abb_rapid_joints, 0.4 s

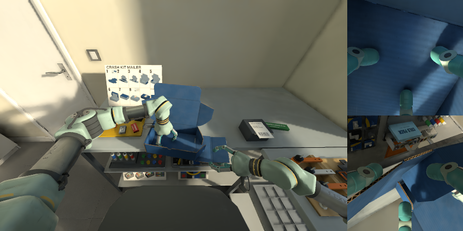R joints -3 67 -22 137 -134 44 148, 377 -202 887, 50 63 -59, 9 64 76, 59, tips 0 -38 147, 32 18 147, -32 18 147. L joints 76 19 -86 91 -138 108 70, 504 49 867, 0 -1 -100, 84 55 0, 69, tips 0 42 146, 35 -23 145, -38 -20 146. Torso joints 370. Base. Head 0 42. Camera 105 -3 1412, 74 0 -67, 0 -100 0
T_ROB_R: MoveAbsJ [-2.5,66.7,-22.2,136.7,-133.7,43.6,148.1], vmax, fine, tool0;
T_ROB_R: g_MoveTo 58.7;
T_ROB_R: Set_thumb [0.0,-38.1,147.0];
T_ROB_R: Set_index [32.2,18.4,146.7];
T_ROB_R: Set_middle [-32.0,18.5,146.9];
T_ROB_L: MoveAbsJ [76.2,18.9,-85.9,90.6,-137.6,108.1,69.9], vmax, fine, tool0;
T_ROB_L: g_MoveTo 68.6;
T_ROB_L: Set_thumb [0.0,42.0,146.1];
T_ROB_L: Set_index [34.6,-22.8,145.3];
T_ROB_L: Set_middle [-38.5,-20.1,146.0];
Set_torso [370.1];
Set_base [0.0,0.0,0.0];
Set_head [0.0,42.0];

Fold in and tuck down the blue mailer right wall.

T_ROB_R: MoveAbsJ [-1.4,76.8,-28.6,140.9,-132.3,29.0,118.4], vmax, fine, tool0;
T_ROB_R: g_MoveTo 71.3;
T_ROB_R: Set_thumb [0.0,-44.8,146.0];
T_ROB_R: Set_index [37.1,21.1,146.7];
T_ROB_R: Set_middle [-37.1,21.9,147.0];
T_ROB_L: MoveAbsJ [74.7,19.1,-86.6,90.0,-138.2,107.1,69.9], vmax, fine, tool0;
T_ROB_L: g_MoveTo 68.5;
T_ROB_L: Set_thumb [0.0,41.4,146.2];
T_ROB_L: Set_index [39.6,-18.5,148.0];
T_ROB_L: Set_middle [-34.3,-23.0,148.4];
Set_base [0.0,0.1,0.0];
